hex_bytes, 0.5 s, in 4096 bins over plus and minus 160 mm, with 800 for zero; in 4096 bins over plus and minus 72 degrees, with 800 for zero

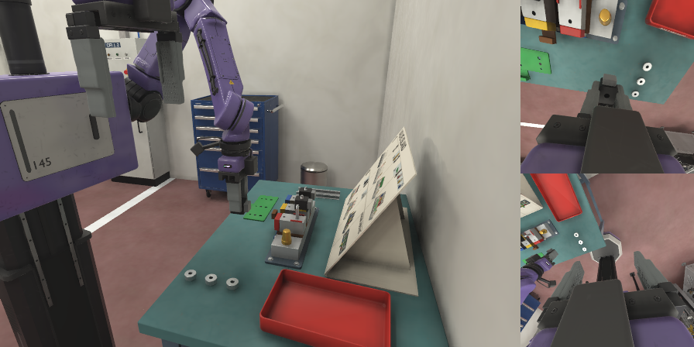R -138 43 369, 0 100 0, -47 0 -88, 94. L -57 322 667, 1 100 0, -30 0 -95, 29. Base. Camera 468, -1 35 94, 100 2 0

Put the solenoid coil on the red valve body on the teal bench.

80080080080080080000056B9B6A32800800800C26800800800
